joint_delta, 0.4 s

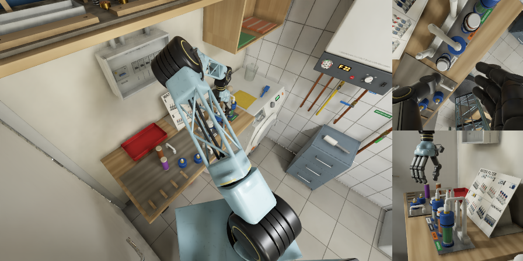R joints -25 58 -51 94 50 53 68, 769 -110 257, -1 -5 -100, -37 -93 5, 70, tips 0 -47 176, 30 45 178, 0 46 178, -30 46 178. Torso joints 780. Camera 14 190 1045, 61 -12 -78, -19 -98 0

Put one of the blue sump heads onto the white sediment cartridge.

R431466536643552406459501t500499500i500500500m500500500r500500500
